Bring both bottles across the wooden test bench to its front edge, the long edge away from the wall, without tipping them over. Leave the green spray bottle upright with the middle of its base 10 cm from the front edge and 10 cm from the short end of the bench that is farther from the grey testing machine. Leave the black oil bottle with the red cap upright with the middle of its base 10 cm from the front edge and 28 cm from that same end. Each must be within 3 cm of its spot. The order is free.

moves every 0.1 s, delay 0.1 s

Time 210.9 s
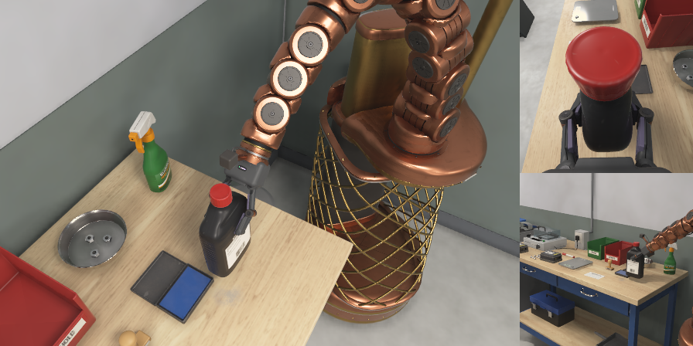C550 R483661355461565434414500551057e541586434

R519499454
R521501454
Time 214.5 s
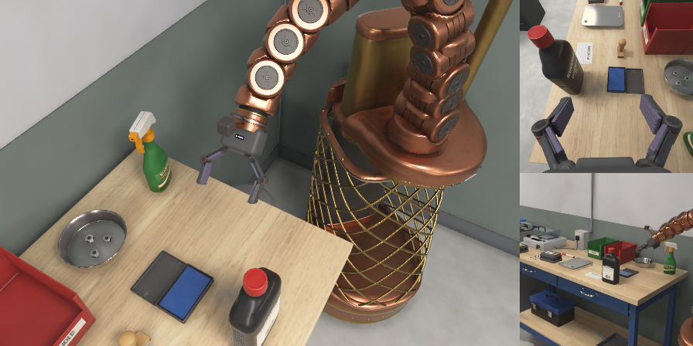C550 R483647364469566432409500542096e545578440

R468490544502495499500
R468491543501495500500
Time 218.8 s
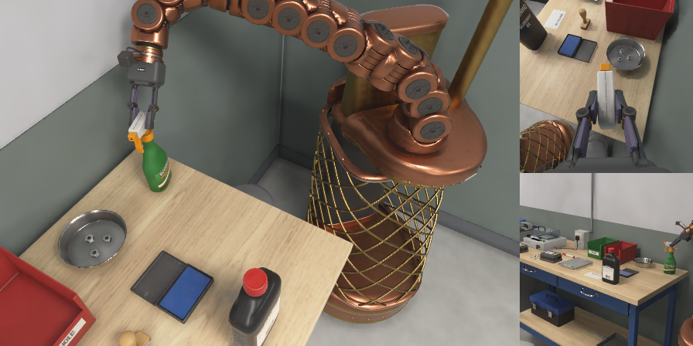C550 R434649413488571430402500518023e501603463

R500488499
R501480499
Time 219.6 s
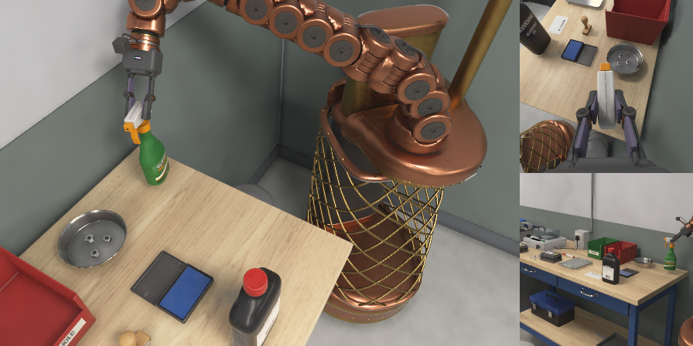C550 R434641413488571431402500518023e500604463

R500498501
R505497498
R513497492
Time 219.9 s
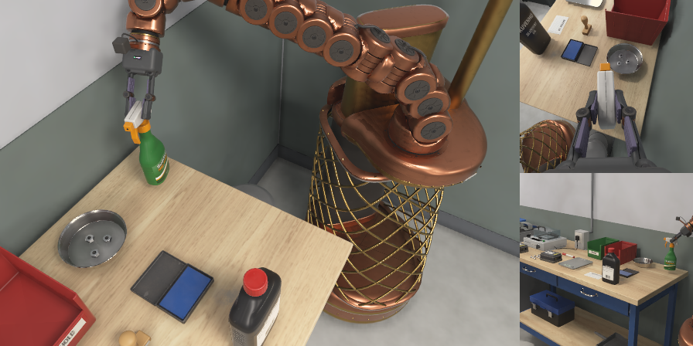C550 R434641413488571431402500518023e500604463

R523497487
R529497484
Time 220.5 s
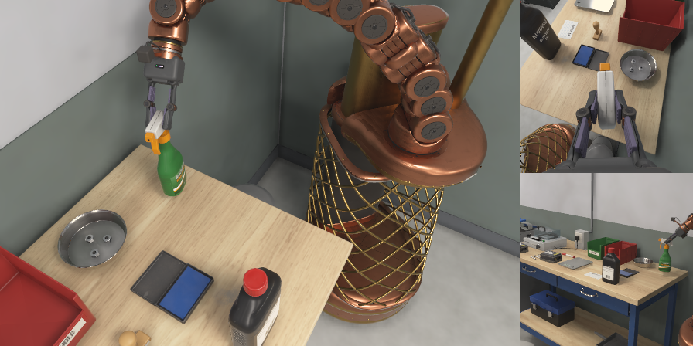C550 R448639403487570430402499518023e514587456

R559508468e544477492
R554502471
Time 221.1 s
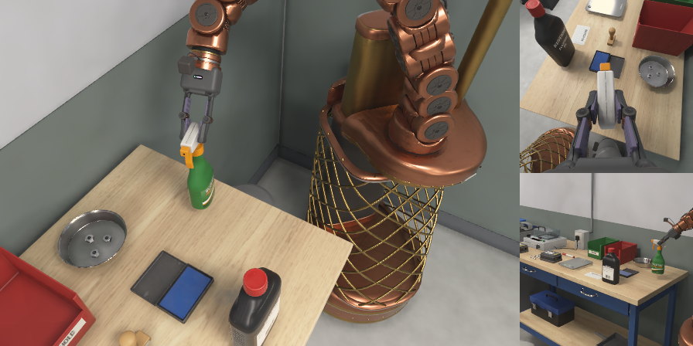C550 R467638392483570431402497521023e535575450

R553499470
R540500477e527490484
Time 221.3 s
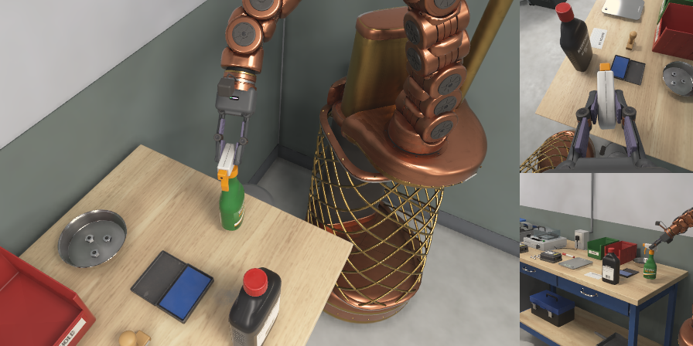C550 R485641380485570430402498519023e546572447

R543500473
R544502473
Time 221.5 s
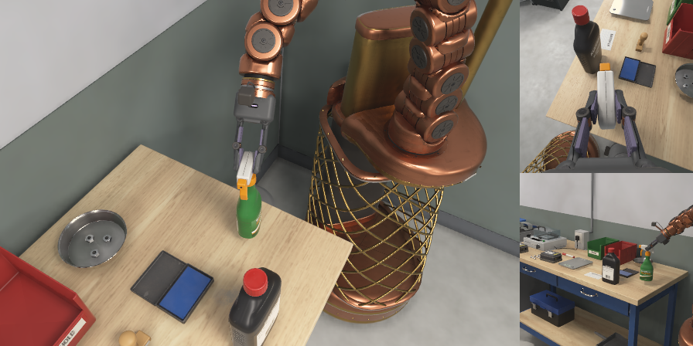C550 R497641373486570430402499518023e552570444

R544503473
R540505475
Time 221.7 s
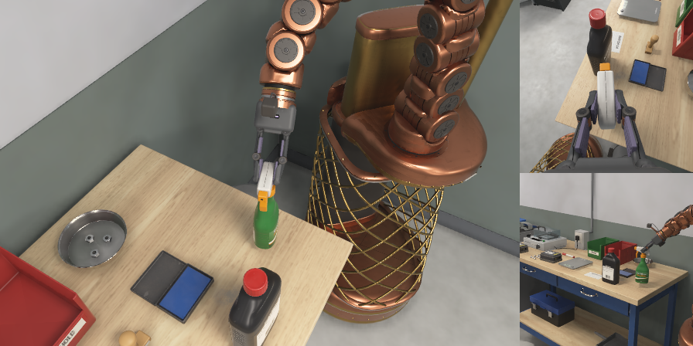C550 R506642367486571430402499518023e558568441

R532509480
R521512488
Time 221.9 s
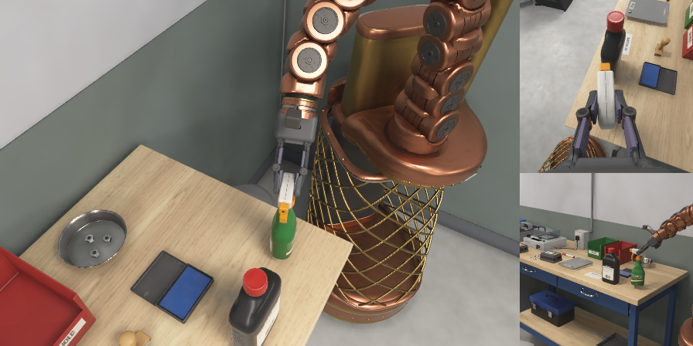C550 R515643361486570430402499518023e563568438

R510511495
R504508499
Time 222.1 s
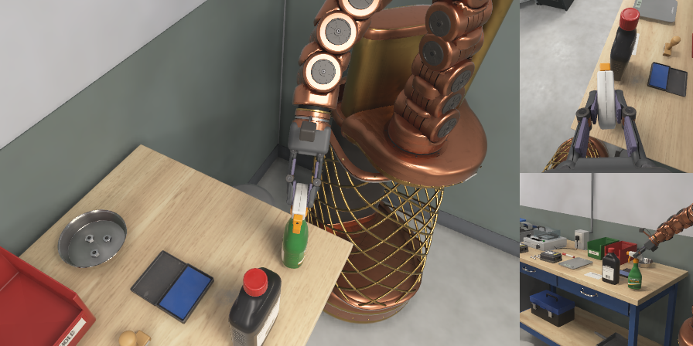C550 R520646358487571430402499518023e565569436

R501503500
hold
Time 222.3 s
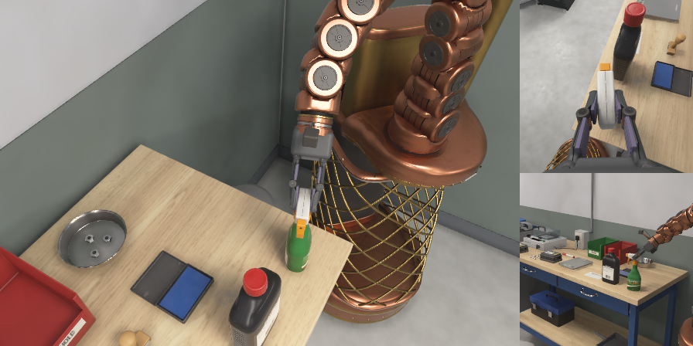C550 R521648357488571430402500518023e564570436

hold
R500499501
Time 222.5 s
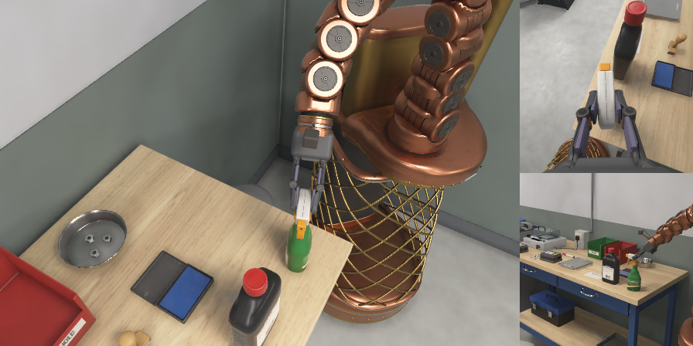C550 R521648357488571431402500518023e564570436

R500500500500500500540
R500500500500500500540
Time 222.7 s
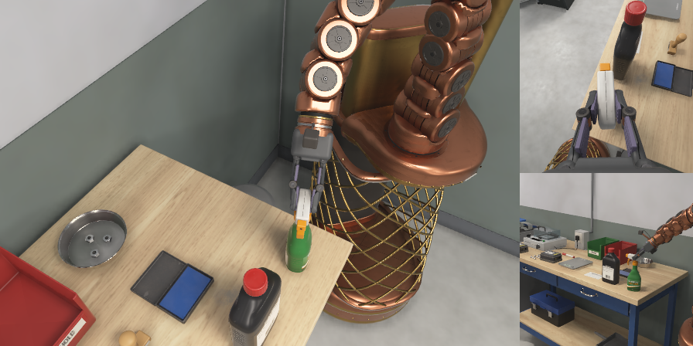C550 R521648357488571431402500518023e564570436

R500500500500500500540
R500500500500500500540
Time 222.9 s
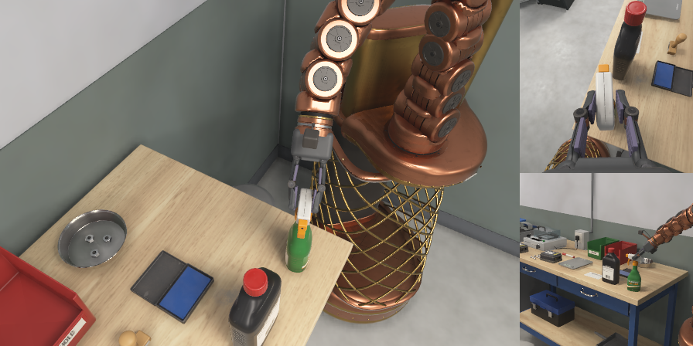C550 R521648357488571431402500518033e564570436

R500500500500500500540
R500500500500500500540
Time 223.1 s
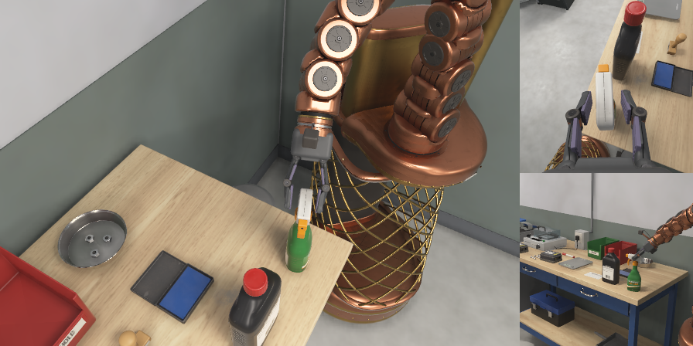C550 R521648357488571431402500518049e564570436

R500501500500500500540
R500500500500500500533
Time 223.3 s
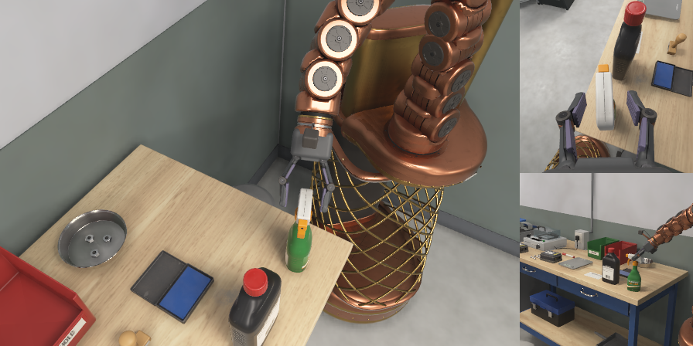C550 R521648357488571431402500518062e564570436

hold
hold
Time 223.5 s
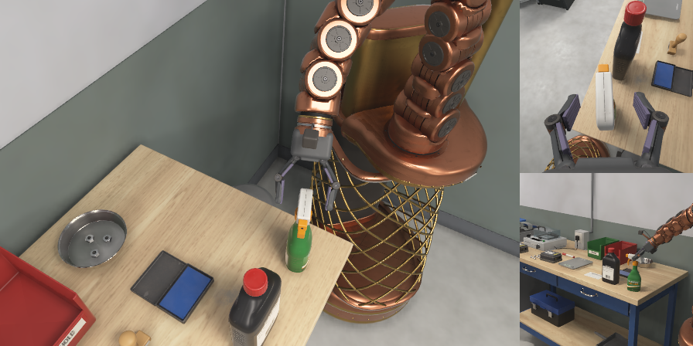C550 R521648357488571430402500518084e564570436

hold
hold
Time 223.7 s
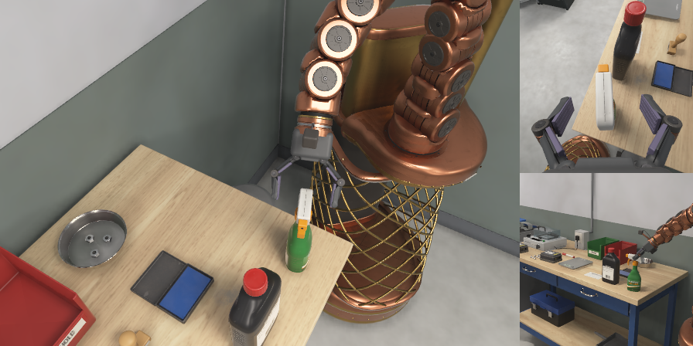C550 R520648357488571431402500518095e564570436

R501499501
R501494507
R502487513
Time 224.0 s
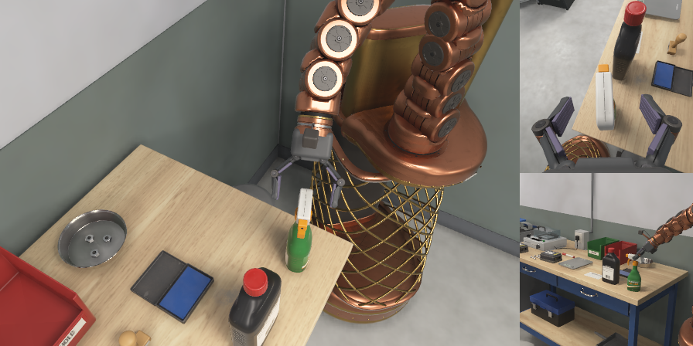C550 R521648357488571431402500518095e564570436

R503479521e518488513
R505474526
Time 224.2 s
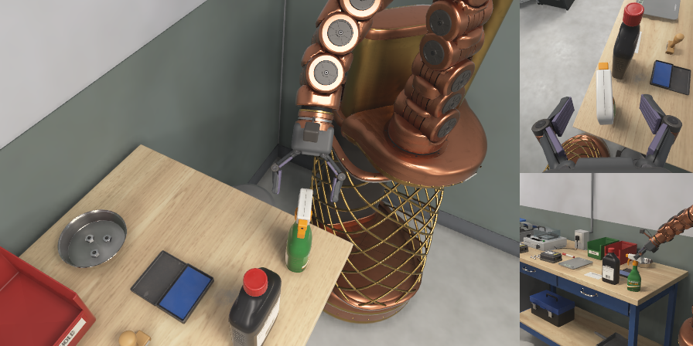C550 R521646360487571430402500518095e566568438

R506472528
R506473526
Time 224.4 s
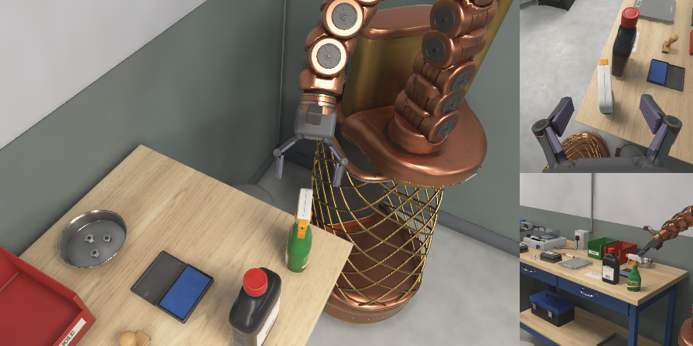C550 R522642364487571430402499518095e571565442

R504478521
R502485515
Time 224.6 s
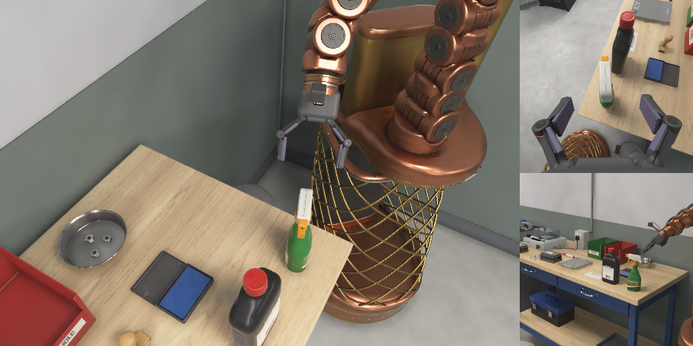C550 R523634371487570430402499518095e576562446

R501492507
hold
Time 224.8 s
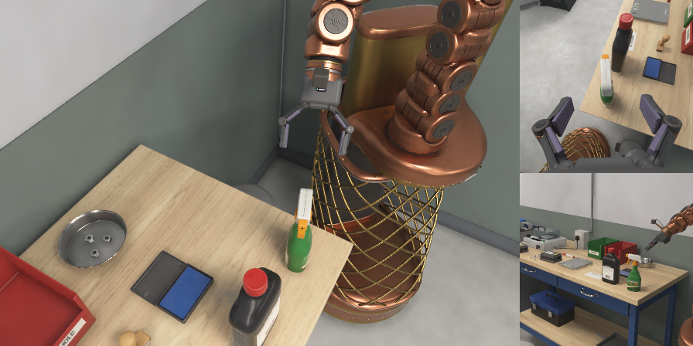C550 R524631374487571430402499518095e578561448

hold
hold
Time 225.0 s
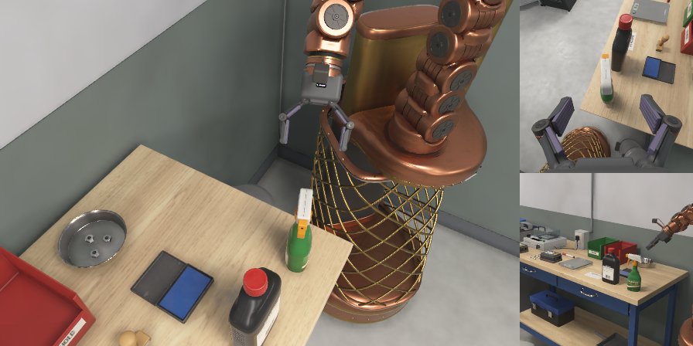C550 R524630375487571431402500518095e578561448

hold
hold
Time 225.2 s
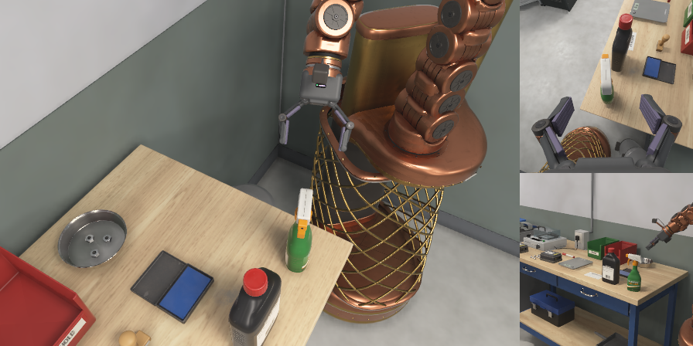C550 R524630375487571431402500518095e578561448

hold
hold
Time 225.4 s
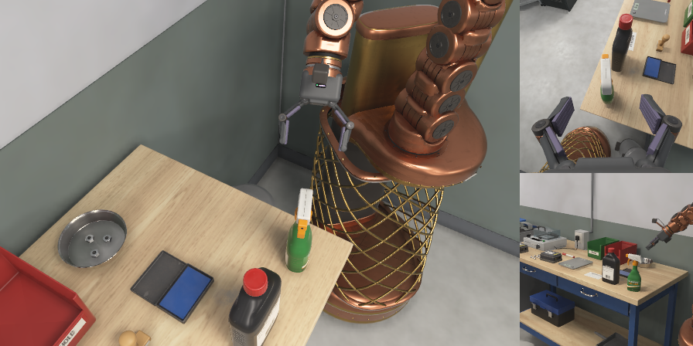C550 R524630375487571431402500518095e578561448

hold
hold
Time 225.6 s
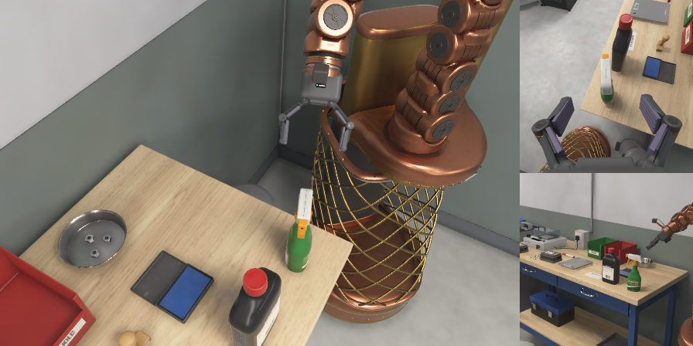C550 R524630375488571431402500518095e578561448

hold
hold
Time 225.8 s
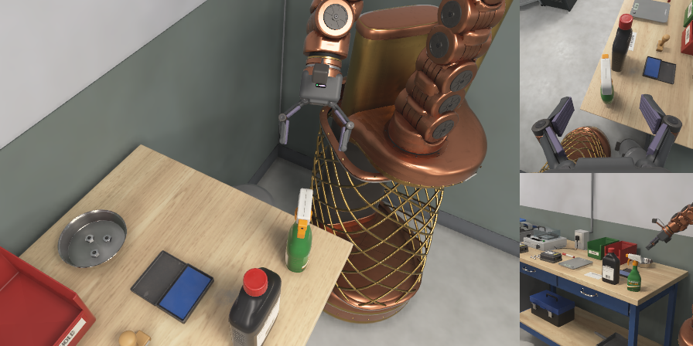C550 R524630375488571431402500518095e578561448

done
